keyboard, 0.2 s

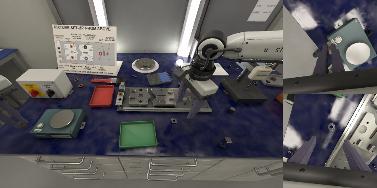R 181 385 298, 1 100 0, -28 0 96, 76. L -431 366 214, 0 100 0, 46 0 89, 9. Base. Head 0 46. Camera 486, 0 72 70, 100 0 0

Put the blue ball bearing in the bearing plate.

L> d15 r4 w17 e3 x2
